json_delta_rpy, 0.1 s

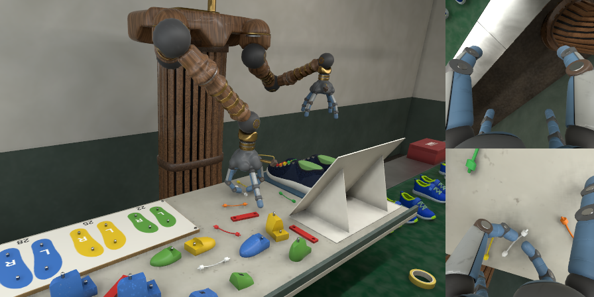R 492 -146 10, 0 0 -100, -33 -95 0, 17, tips 0 -18 163, 147 0 157, 0 19 163, -146 0 158. L 267 605 220, 0 0 -100, 0 -100 0, 195, tips 0 110 179, 110 0 179, 0 -110 179, -110 0 179. Base. Camera 1336 -947 557, -74 60 -31, 62 79 4

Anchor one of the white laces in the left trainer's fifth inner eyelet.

{"right": {"position": {"x": 1.0, "y": -0.3, "z": -2.3}, "rotation": {"roll": -0.1, "pitch": 0.0, "yaw": 0.5}}}
